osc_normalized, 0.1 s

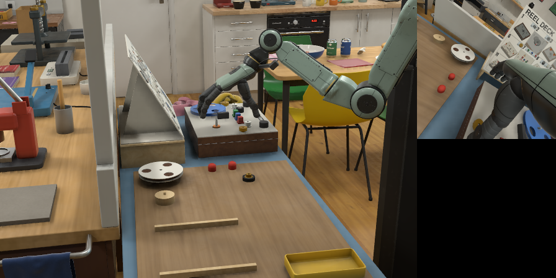R 226 -550 136, 8 -2 -100, 57 -82 6, 115, tips 19 -29 138, 27 141 139, 6 141 140, -16 142 135. Base. Camera 1725 138 656, -84 -43 -34, -45 89 -2

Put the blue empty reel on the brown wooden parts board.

[-0.101, -0.102, -0.003, 0.000, 0.000, 0.000, -1.00, 0.000, 0.000, 0.000, 0.000, 0.000, 0.000, 0.000, 0.000, 0.000, 0.000, 0.000, 0.000, 0.000, 0.000, 0.000]
